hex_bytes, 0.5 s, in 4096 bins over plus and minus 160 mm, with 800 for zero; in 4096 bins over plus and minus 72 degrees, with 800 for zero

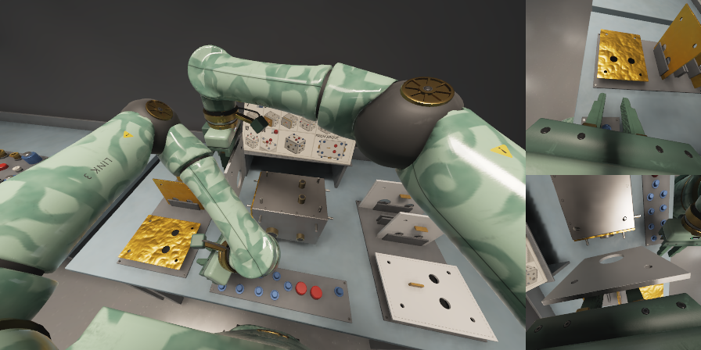R -84 307 340, 0 100 0, -13 0 -99, 31. L -149 476 173, -66 71 24, 34 0 94, 28. Base. Camera 574, 0 71 70, 100 0 0

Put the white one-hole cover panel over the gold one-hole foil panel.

8187F5899800800800CE7800800800800800800BF8800800800
